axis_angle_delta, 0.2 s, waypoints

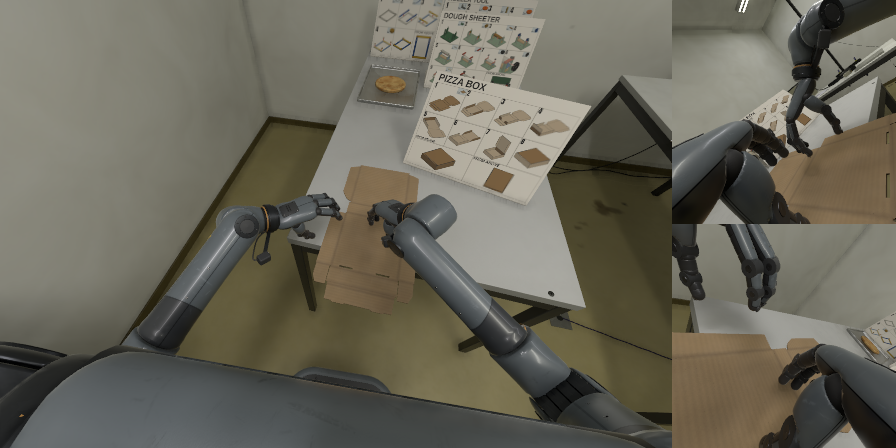R 524 -55 778, 2 2 -100, 85 52 3, 65, tips 17 8 124, 27 87 125, 6 93 125, -16 89 121. L 497 101 815, 31 -44 -84, -48 69 -54, 72, tips 17 -3 124, 28 -92 125, 6 -92 124, -17 -91 121. Base. Camera 121 11 1363, 57 9 -82, 15 -99 0

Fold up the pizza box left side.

right position: 1.9 1.7 -2.9; rotation: -0.05 0.38 0.92 4.1; gripper: 6.4; thumb: -0.1 -0.2 0.0; index: 0.0 0.0 0.0; middle: 0.0 -0.6 0.0; ring: 0.0 -0.2 0.0
left position: -2.7 1.5 -3.4; rotation: -0.68 -0.39 -0.62 7.6; gripper: 7.2; thumb: -0.1 0.1 0.0; index: 0.0 0.1 0.0; middle: 0.0 0.1 0.0; ring: 0.0 0.0 -0.1
base: 0.0 0.0 0.0
